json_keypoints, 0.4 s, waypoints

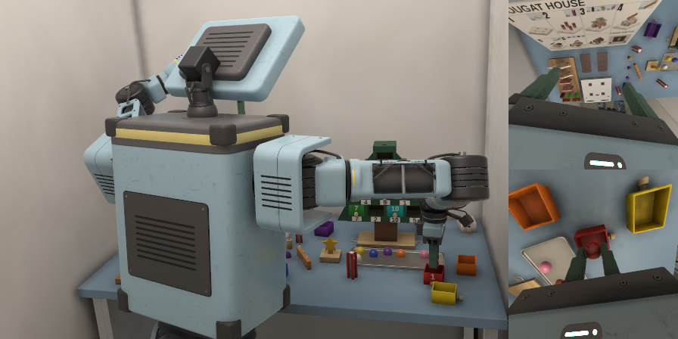R 441 -396 61, 0 0 -100, -98 -18 0, 26. L 480 296 415, 0 0 -100, 0 -100 0, 110. Base. Camera -937 -794 765, 78 55 -28, 55 -83 -8
{"right": {"points": [440.9, -396.5, 180.8, 463.6, -392.1, 60.8, 418.1, -400.3, 60.8]}, "left": {"points": [479.6, 296.5, 534.9, 479.8, 231.4, 415.0, 479.6, 361.4, 414.9]}, "base": [0.0, 0.0, 0.000]}

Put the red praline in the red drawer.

{"right": {"points": [440.9, -396.8, 173.9, 462.8, -392.4, 54.0, 419.2, -400.6, 53.9]}, "left": {"points": [479.9, 296.6, 534.8, 480.0, 231.5, 414.8, 479.8, 361.5, 414.7]}, "base": [0.2, 0.0, 0.000]}
